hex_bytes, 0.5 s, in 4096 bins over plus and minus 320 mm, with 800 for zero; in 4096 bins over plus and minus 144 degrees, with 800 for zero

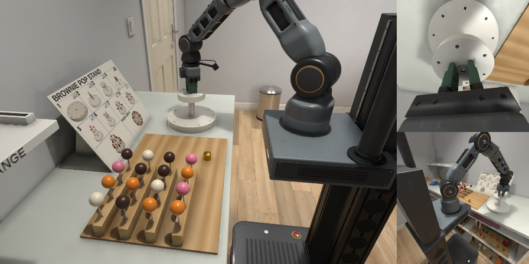R -33 385 1018, -1 100 0, 26 0 -97, 23. Base. Camera 539, -1 50 86, 100 1 0

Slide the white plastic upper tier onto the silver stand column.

800800847800800800FFF800800800
